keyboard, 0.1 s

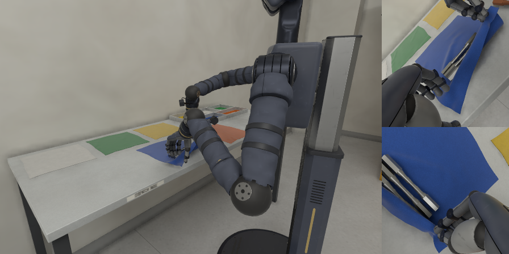R 19 356 1001, 49 83 -27, -73 56 40, 0, tips 14 44 123, 24 47 125, 3 48 126, -10 43 56, -22 42 51. L -38 363 800, -4 100 7, 52 8 -85, 50, tips 15 -14 125, 21 -79 125, 4 -79 125, -13 -80 121, -27 -82 109. Base. Camera 1211, 0 29 96, 100 0 0

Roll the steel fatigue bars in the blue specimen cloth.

R> a1
